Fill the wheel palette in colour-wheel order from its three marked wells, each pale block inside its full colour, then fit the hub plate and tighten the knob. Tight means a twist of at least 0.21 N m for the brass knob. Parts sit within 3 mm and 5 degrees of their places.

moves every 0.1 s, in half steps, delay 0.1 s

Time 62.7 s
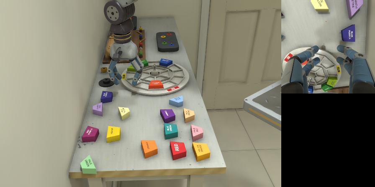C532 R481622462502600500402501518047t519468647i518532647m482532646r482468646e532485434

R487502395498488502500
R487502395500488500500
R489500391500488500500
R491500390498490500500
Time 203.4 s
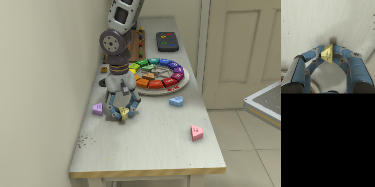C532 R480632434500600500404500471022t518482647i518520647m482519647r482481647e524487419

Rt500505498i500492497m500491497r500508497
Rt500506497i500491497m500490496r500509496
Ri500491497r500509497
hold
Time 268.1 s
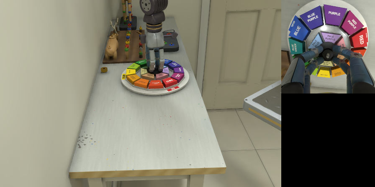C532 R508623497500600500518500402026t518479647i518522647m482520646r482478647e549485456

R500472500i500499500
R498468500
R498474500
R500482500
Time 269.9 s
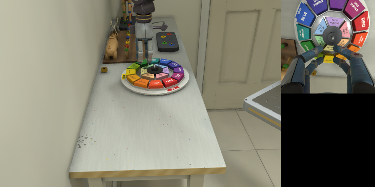C532 R493616501495600499512500401026t518479647i518521647m482521646r482479647e544489455

R404512530501510512500
R404512528499510510500
R408512526499510510500
R419516521501508510500
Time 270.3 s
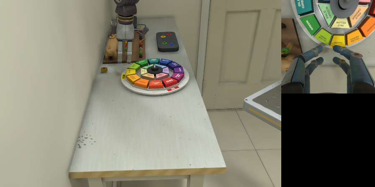C532 R473619507488599499505500400026t518479647i518521647m482521646r482479647e537504457

R435518515501506508500
R457526510500504506500
R474530504
R484532503500502502500
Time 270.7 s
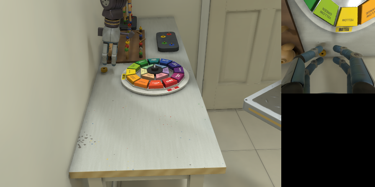C532 R461623509483599500501500400026t518479647i518521647m482521646r482479647e534515457

R490528501
R494520500
R496512500
R498508500
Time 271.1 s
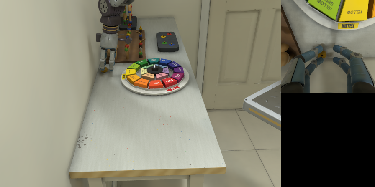C532 R459628510483599500500500400026t518479647i518521647m482521646r482479647e533520458

hold
hold
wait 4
R498506500
R496510500
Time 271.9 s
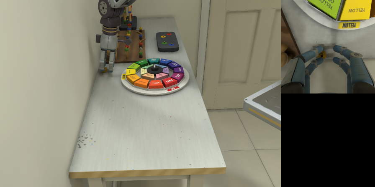C532 R458629510483599500500500400026t518479647i518521647m482521646r482479647e532521458

R496512498
R496508498
R498508500
R500508502
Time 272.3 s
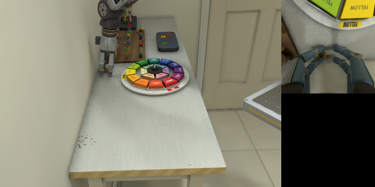C532 R458631510483599500500500400026t518479647i518521647m482521646r482479647e532523458

hold
hold
R504504498r500499501
R508504497500500498500
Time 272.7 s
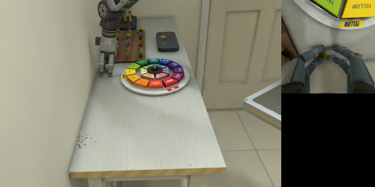C532 R457631510483598500500500400026t518479647i518521647m482521646r482480646e532523458

R512504495500500494500
R516502495499500492500r500499501
R519502492499500490500
R522502494499500490500r500499501
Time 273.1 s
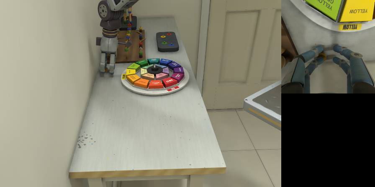C532 R460631509486599500500500400026t518479647i518521647m482521646r482479646e532521457

R522502494499500490500
R524502494499500490500
R522502494499500490500
R520502494499500490500
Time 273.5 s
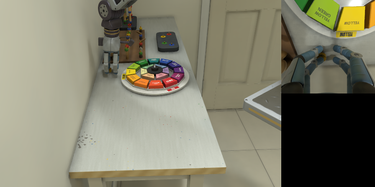C532 R464631508492600500500500400026t518479647i518521647m482521646r482479647e532519457

R516504495499500492500
R512504497
hold
R504500500r500498501
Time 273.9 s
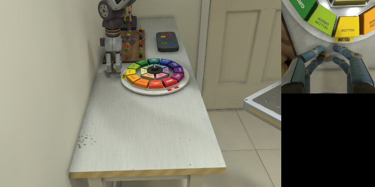C532 R467631508495600501500501400026t518479647i518521647m482521646r482479646e532519457

R502496500500500496500r500498501
R500492502
R493492509500498496500
R487494517500494496500r500501499
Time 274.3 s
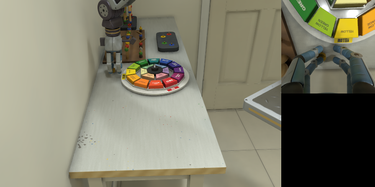C532 R467630508497600501501501400026t518479647i518521647m482521646r482478647e532520457

R482500522500490496500
R484498521500490498500
R487500515500492498500
R493500511
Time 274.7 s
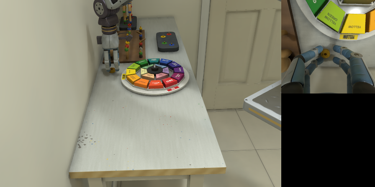C532 R464629512499600500507500400026t518479647i518521647m482521646r482479646e531529457

R494500504500498500500
R498500502500498500500
hold
hold
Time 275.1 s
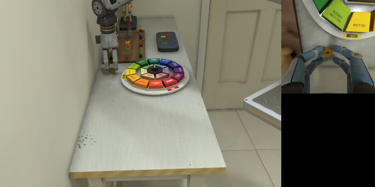C532 R463629513500600500509500400026t518479647i518521647m482521646r482479646e531531458

hold
R498502502
R498506502
R498512500
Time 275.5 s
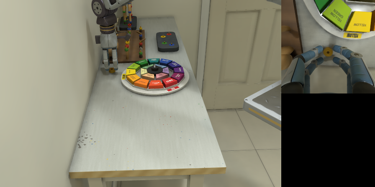C532 R462630513500600500509500400026t518479647i518521647m482521646r482479646e531532458

R498514500
R498516500
R500514500
R502510500
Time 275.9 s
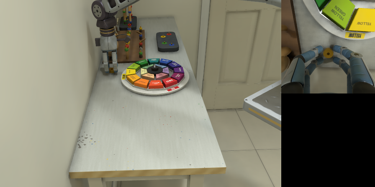C532 R462633513500600500509500400026t518479647i518521647m482521646r482479646e531536458

R502506500
R500504500
hold
hold
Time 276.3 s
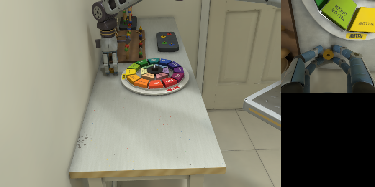C532 R462634513500600500509500400026t518479647i518521647m482521646r482479646e531536458

R500500498
hold
hold
Rt500502500i500498500m500499500r500501500
Rt500505500i500495500m500496500r500504500
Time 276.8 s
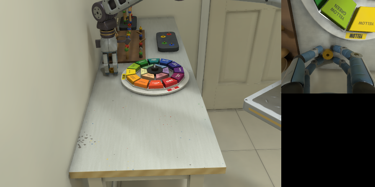C532 R462634513500600500509500400025t518480647i518521647m482521646r482479646e531536458

Rt500505500i500495500
Rt500505500i500495500m500495500r500505500
Rt500505500i500495500m500495500r500505500
Rt500505500i500495500m500495500r500505500
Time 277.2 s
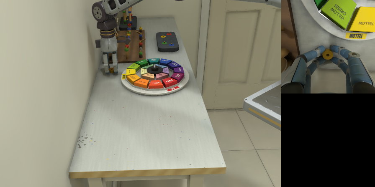C532 R462634513500600500509500400012t518486647i518515647m482515646r482485646e531536458

Rt500505500i500495500m500495500r500505500
Rt500506500i500495500m500495500r500505500
Rt500500499i500499500m500495500r500505500
Rt500499499m500498500r500499500
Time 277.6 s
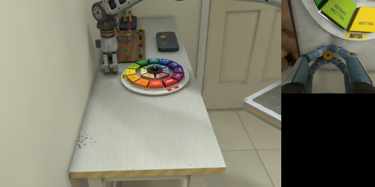C532 R462633513500600500509500400005t518490647i518512647m482511647r482489647e531536458

Rt500508497i500489495m500491496r500509496
Rt500514495i500482492m500485492r500516492
Rt500514495i500481492m500484492r500518492
hold
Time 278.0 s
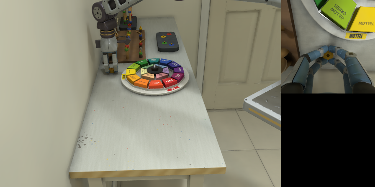C532 R462634513500600500509500400000t519494646i518507645m482506645r482494645e531536458

Rt499510495i500485493m500487494
hold
R500496500m500487494
R500490500
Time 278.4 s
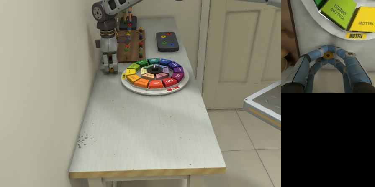C532 R462633513500600500509500400000t519494646i518507646m482505644r482495644e531536458

R502478500
R504470500
R508458499
R512456495500498500500t499512494i500482491m500486493r500515493
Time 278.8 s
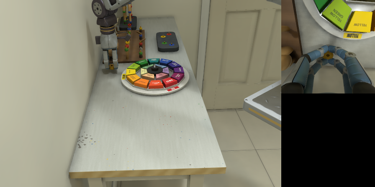C532 R463628513500600500509500400000t519494646i518507646m482505644r482495644e531529458

R525456492500494500500t499514493i500480489m500483491r500517491
R539466487500488500500t499515492i500478488m500481490r500519490
R556474479500482500500t499515492
R570482472500478498500
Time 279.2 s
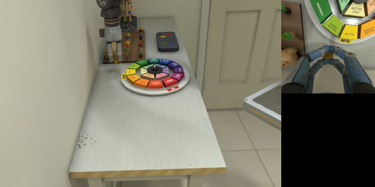C532 R471620510499600500517501401000t520496645i518505645m482503644r482495644e534512457

R578486472500476498500i500479488
R578486473500476500500
R578488473500476500500
R578490473498476498500
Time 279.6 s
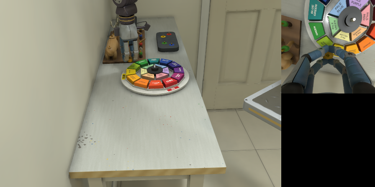C532 R487618504499600501534501406000t520497645i518505645m482503644r482495644e541494456

R576490474498476498500
R574490474500476500500
R568490476500478500500
R559492481500482498500
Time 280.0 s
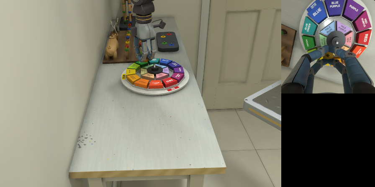C532 R502616499499600500549501413000t520497645i518505645m482503644r482495644e548483454

R541498487500488498500
R523506490500492500500
R510510497
R502508500
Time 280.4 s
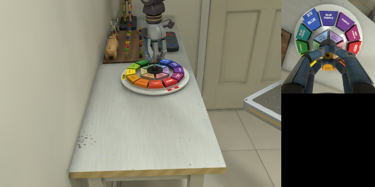C532 R508617497499600500555501416000t520497645i518505645m482503644r482495644e551480454

R500506502
hold
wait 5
R500502500
R500504500
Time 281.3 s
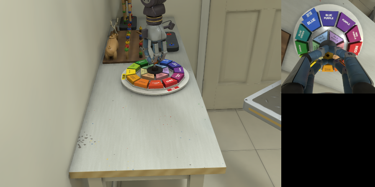C532 R509617497500600500555501416000t520497645i518505645m482503644r482495644e550481455

R500504500
R500504500
hold
R500504500
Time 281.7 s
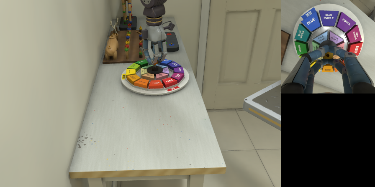C532 R508618497500600500555501416000t520497645i518505645m482503644r482495644e550482455

hold
R500504500
R500506500
hold
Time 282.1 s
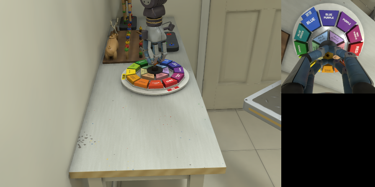C532 R508619497499600500555501416000t520497645i518505645m482503644r482495644e550482455

R500504500
hold
hold
hold
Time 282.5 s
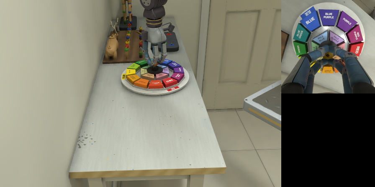C532 R508620497499600500555501416000t520497645i518505645m482503644r482495644e550483455

hold
R500502498
R500504498
hold
R500502500
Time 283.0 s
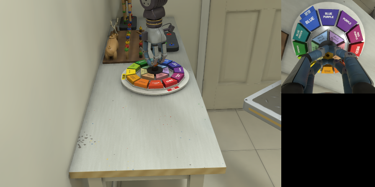C532 R508620497500600500555501416000t520498645i518505645m482503644r482495644e549483455

R502502500
hold
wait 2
R500502502500516500500
R500502502500532500500
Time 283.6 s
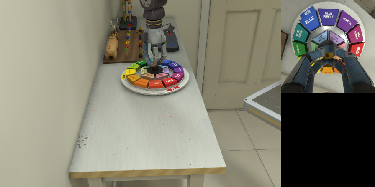C532 R508620497500600501551501414000t520498644i518504645m482503644r482495644e549483455

R500502500498550500500
R502502500498564500500
R502502500500572500500
R502502500500574500500i500479489m500482490r500520489
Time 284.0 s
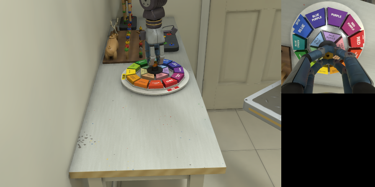C532 R508620497500600500512500401000t520498644i518505645m482503644r482495644e549483455

R502502500500574500500
R502502502500574500500
R502502502500574500500
R502502500500574500500
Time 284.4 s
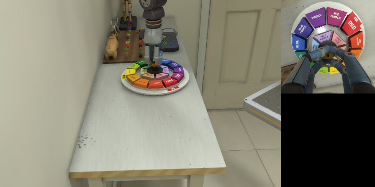C532 R508620497500600500460500408000t520498644i518505645m482503644r482496644e549483455

R502502500500572500500
R502502500500570500500
R502502500500558500500
R502502500500544500500
